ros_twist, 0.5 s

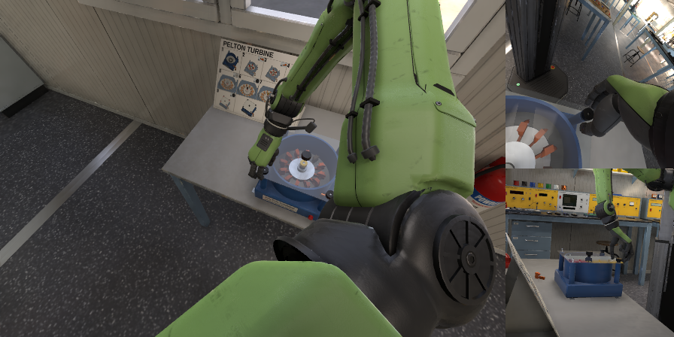R 372 -295 176, 5 -10 -99, -20 97 -10, 38, tips 15 20 124, 24 73 126, 6 74 125, -11 42 61. Base. Head -37 57. Camera 105 -43 748, 43 -33 -84, -61 -80 0

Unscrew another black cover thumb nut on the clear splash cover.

twist: {linear: {x: 0.000, y: -0.001, z: 0.001}, angular: {x: 0.01, y: -0.03, z: -0.34}}
gripper: {position: 0.039}
thumb: {thumb_x: 0.000, thumb_y: 0.000, thumb_z: 0.000}
index: {index_x: 0.000, index_y: 0.000, index_z: 0.000}
middle: {middle_x: 0.000, middle_y: 0.000, middle_z: 0.000}
ring: {ring_x: 0.001, ring_y: -0.002, ring_z: 0.004}
cmd_vel: {linear: {x: 0.000, y: 0.000}, angular: {z: 0.000}}
head: {pan: 0.00, tilt: 0.00}
